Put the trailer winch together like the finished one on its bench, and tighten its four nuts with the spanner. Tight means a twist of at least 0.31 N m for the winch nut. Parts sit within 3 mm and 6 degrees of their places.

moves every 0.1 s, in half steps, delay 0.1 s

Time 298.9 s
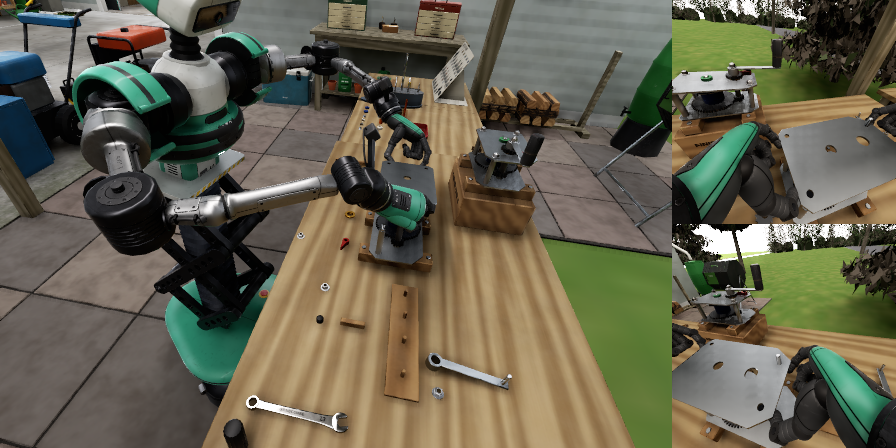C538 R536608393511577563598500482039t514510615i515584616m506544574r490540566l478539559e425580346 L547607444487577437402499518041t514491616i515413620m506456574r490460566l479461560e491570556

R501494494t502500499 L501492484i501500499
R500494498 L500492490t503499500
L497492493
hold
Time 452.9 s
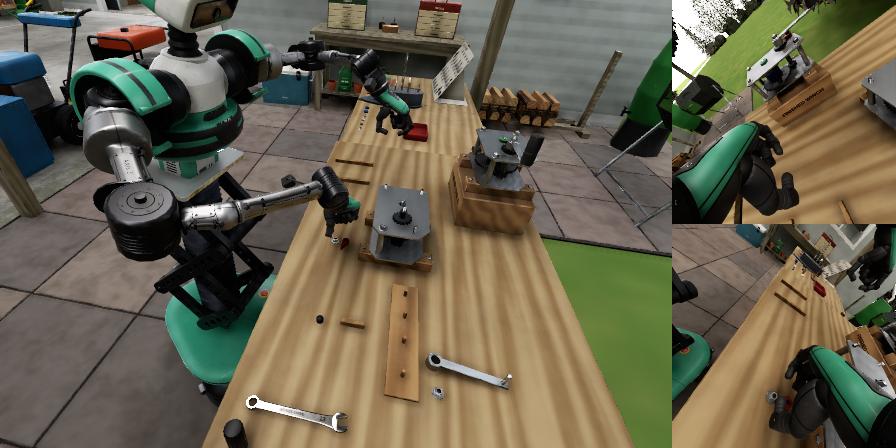C538 R502642417499600500531500595016t517525607i517569608m506544574r490540566l479539559e427586349 L544608491499600500401499510016t517475606i517432607m506457574r490460566l479461560e479571569

R502516498500488498500
R502508498
hold
hold
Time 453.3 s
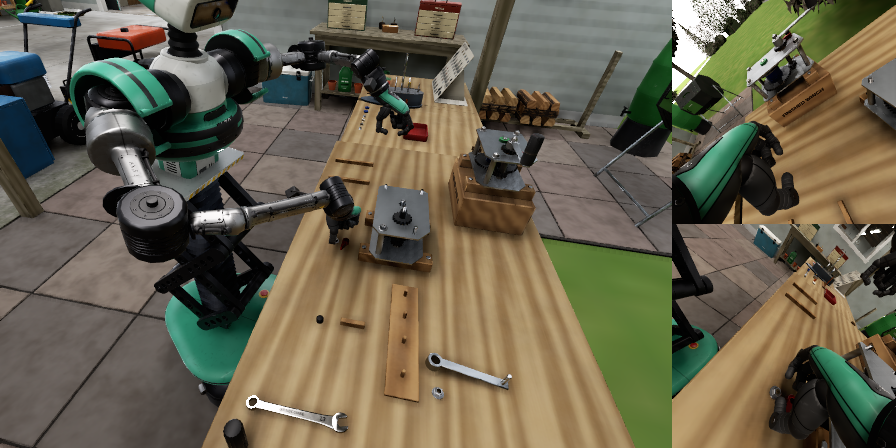C538 R503647416500600500522500598016t517525607i517569608m506544574r490540566l479539559e428588351 L544608491499600500401499510016t517475606i517432607m506457574r490460566l479461560e479571569

R500502500t500501500i500499500
R502506500500504500500
R502512500
R500514500e504498501
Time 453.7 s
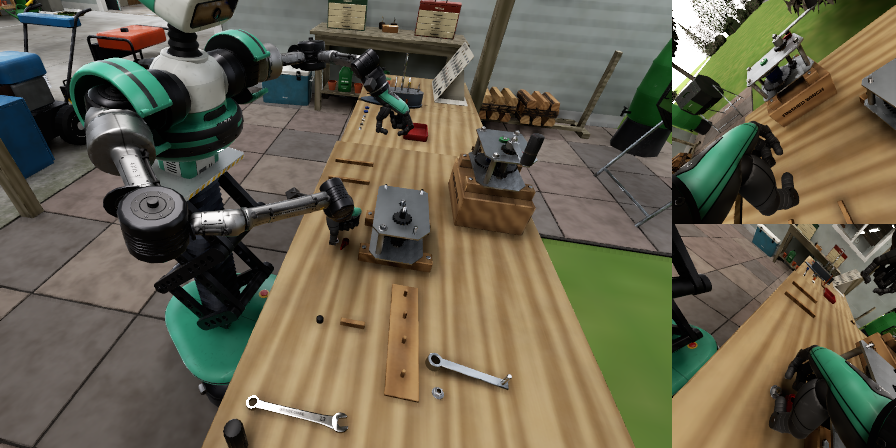C538 R503648416500600500524500597015t517526607i517569608m506543574r490540566l479539559e428589351 L544608491499600500401499510016t517475606i517432607m506457574r490460566l479461560e479571569

R500516500
R500514500
R500512500
R500510500
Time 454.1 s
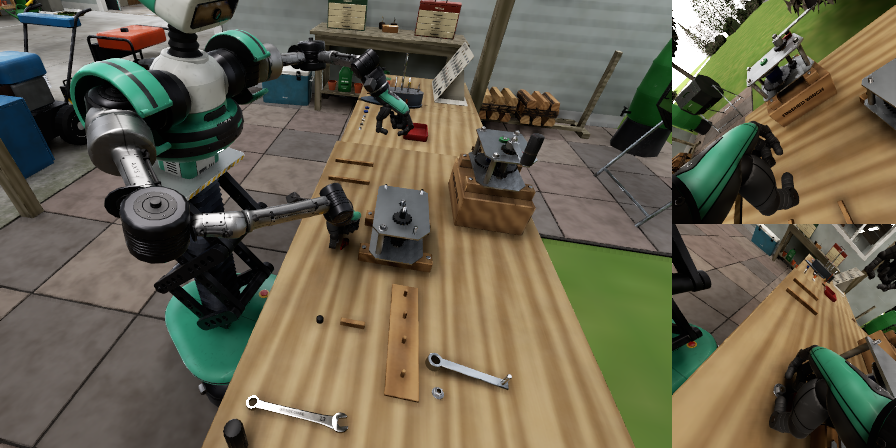C538 R503651416500600500524500597015t517526607i517569608m506543574r490540566l479539559e429589351 L544608491499600500401499510016t517475606i517432607m506457574r490460566l479461560e479571569

R500508500
hold
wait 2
R498500500
R498502500
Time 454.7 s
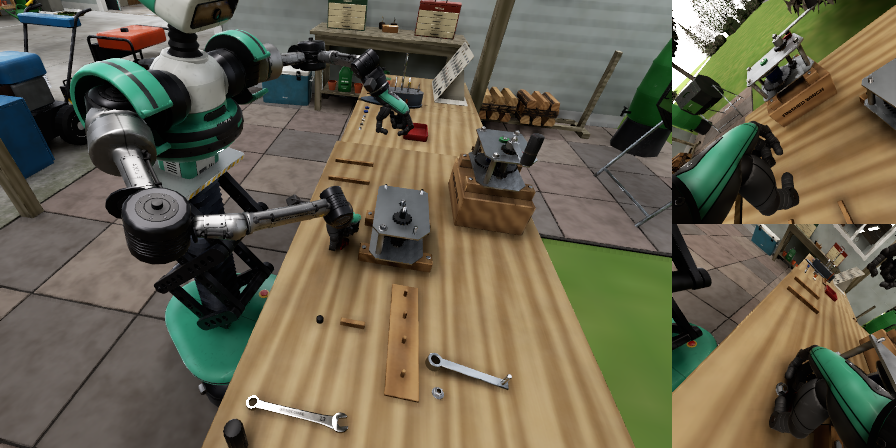C538 R503652416500600500524500597015t517526607i517569608m506543574r490540566l479539559e429590351 L544608491499600500401499510016t517475606i517432607m506457574r490460566l479461560e479571569

hold
R500502500
R500504500
hold
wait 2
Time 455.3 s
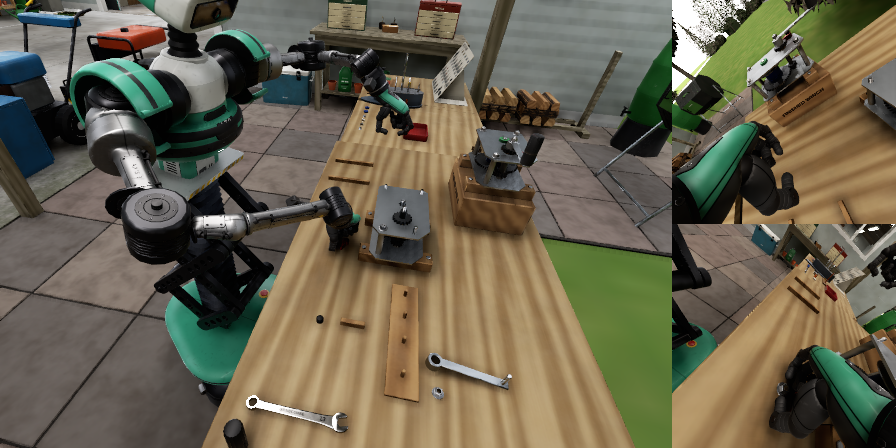C538 R503653416500600500524500597015t517526606i517568608m506543574r490540566l479539559e429590351 L544608491499600500401499510016t517475606i517432607m506457574r490460566l479461560e479571569

Rt500500499
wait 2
Rt500504500i500495500
hold
Rt500504500
Ri500495500
Rt500502500
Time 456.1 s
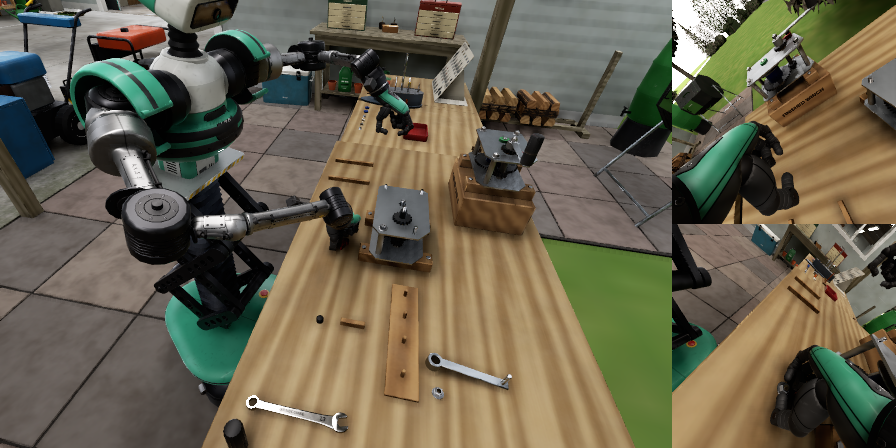C538 R503653416500600500524500597008t517530606i518563607m506543574r490540566l479539559e429590351 L544608491499600500401499510016t517475606i517432607m506457574r490460566l479461560e479571569

Rt500502500i500496500
Rt500499500i500499500
Rt500501499i500497499m500500498r500500498l500500499
Rt501502499m501500497r500500497l501500497
Rt501503499i501496499m501500497r500500497
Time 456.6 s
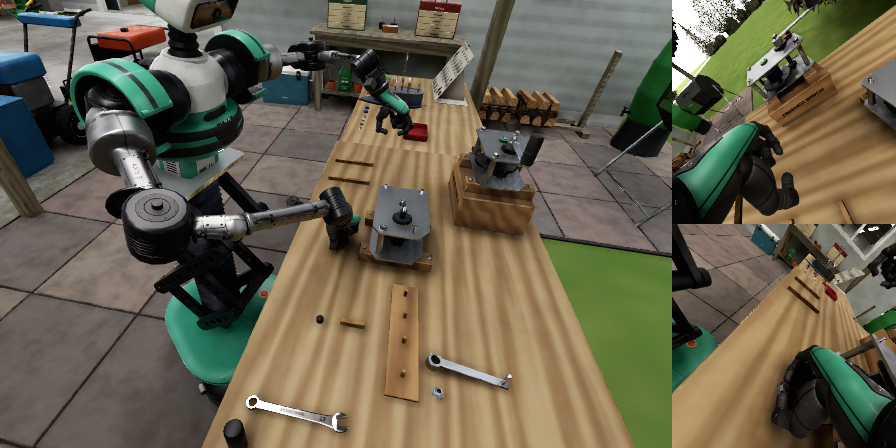C538 R503653416500600500524500597007t517530606i518562607m506543574r490540566l478539559e429590351 L544608491499600500401499510016t517475606i517432607m506457574r490460566l479461560e479571569

Rm500500497r500500497l501501497
Rm500500497r500500497
Rm500500497r500500497l500500498
Rm500500497r500500497l500500498
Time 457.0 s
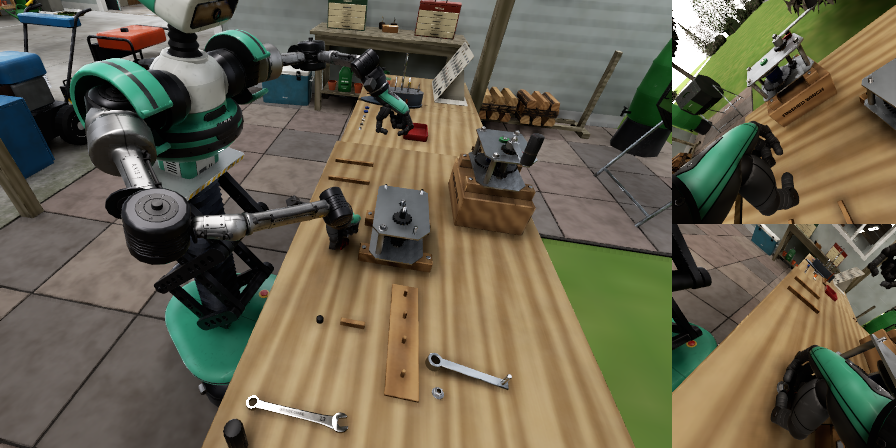C538 R503653416500600500524500597007t518531606i518562608m506543569r490540561l479540555e429590351 L544608491499600500401499510016t517475606i517432607m506457574r490460566l479461560e479571569

hold
Rm500500497r500501498l500501498
hold
hold
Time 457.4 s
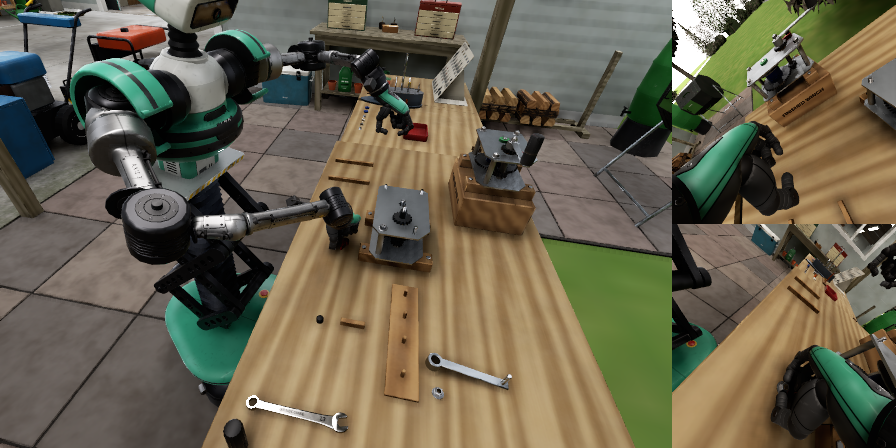C538 R503653416500600500524500597007t518531606i518562608m506543565r491540558l479540553e429590351 L544608491499600500401499510016t517475606i517432607m506457574r490460566l479461560e479571569

Rm500501499r499502499
R500500500
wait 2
R500498500
R500496500
R500490500
R500486500
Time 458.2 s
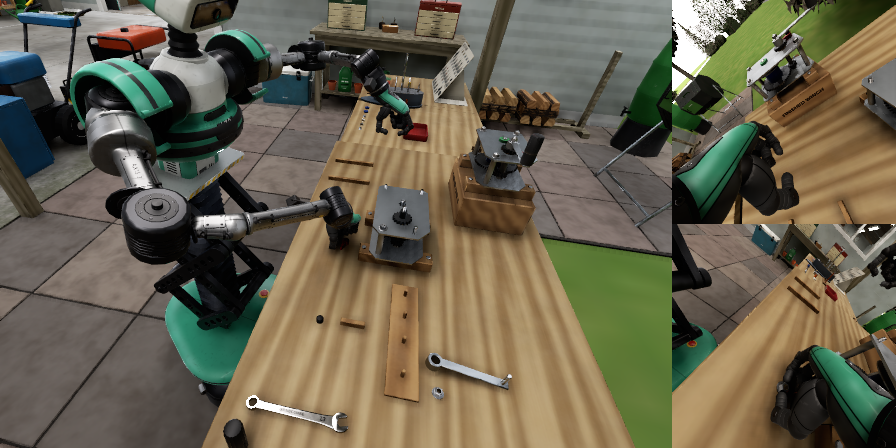C538 R503652416500600500524500597007t518531607i518562608m506544564r490542557l479541552e429590351 L544608491499600500401499510016t517475606i517432607m506457574r490460566l479461560e479571569

R500484500
R500482500
R500482500
R500482500
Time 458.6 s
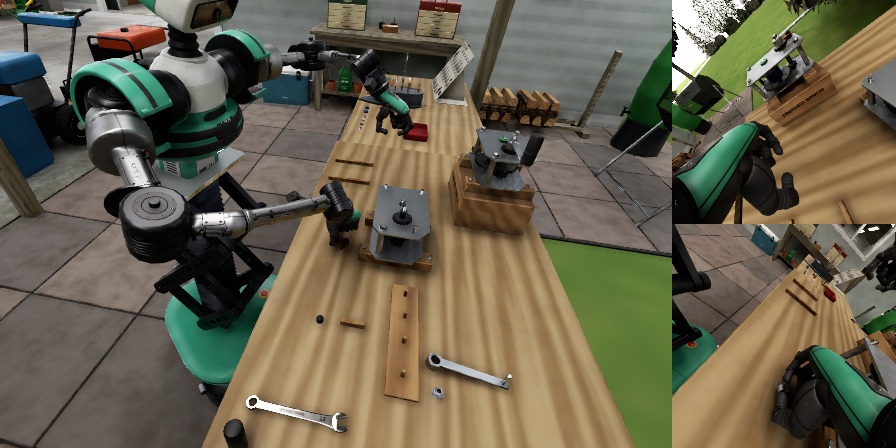C538 R503648416500600500524500597007t518531607i518562608m506544564r490542557l479541552e429588351 L544608491499600500401499510016t517475606i517432607m506457574r490460566l479461560e479571569

R500484500
R498486500
R498490502
R498492500
